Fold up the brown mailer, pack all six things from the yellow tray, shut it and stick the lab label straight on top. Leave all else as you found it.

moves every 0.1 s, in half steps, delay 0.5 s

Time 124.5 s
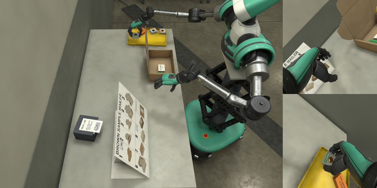C550 R483784631500600499400500506043t517517624i521576625m504576625r487575622l472586610e591745639 L529756477482598507592519465069t514495624i521411625m504411625r488410622l472409608e628723417

R528420489501498501500
R562420474t501544483l500499500
R597442461e560502556
R619464454499498499500e575504563
R627482446
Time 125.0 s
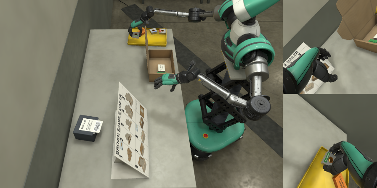C550 R484779631500600499400500505043t517517624i521576625m504576625r487575622l472586610e591744640 L529756477482598507592519465069t514495624i521411625m504411625r488410622l472409608e628724417

R624492437
R613490420500496497500 L500498500500498500500
R596494401
R570496381
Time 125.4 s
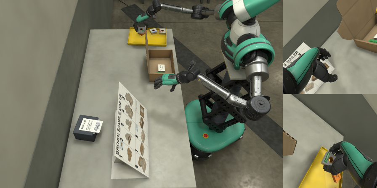C550 R500767624498600500400498504043t516517624i521576625m504576625r487575622l472585610e602744650 L529756477482598507592519465069t514495624i521411625m504411625r488410622l472409608e628723417

R543500365499498496500
R521502357 L499500499
R508506356499498499500
R505530376
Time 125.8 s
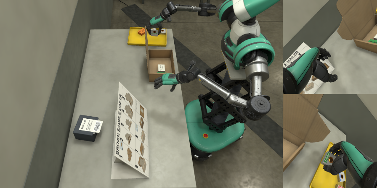C550 R522765609498600500400498503043t516517624i521576625m504576625r487575622l472585610e612745657 L529756477482598507592519466069t514495624i521411625m504411625r488410622l472409608e628724417

R505570407500498500500
R505604446e513534476
R504616479r501493499l500499500e531530497
R503606497e535524507
